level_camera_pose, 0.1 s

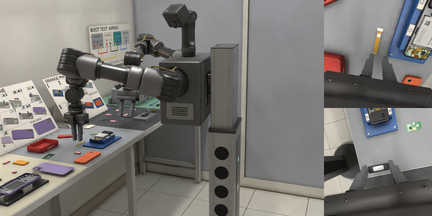R -200 501 1882, -14 94 -30, -91 0 42, 51. L -411 556 1683, -2 100 -1, 91 1 -42, 20. Base. Camera 1396, -1 24 97, 100 3 0
R450625721486594470409500542051 L397639671498600499591501458020 B500500500

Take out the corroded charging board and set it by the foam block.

R450625720486594470409500542035 L406633670505599512591500458020
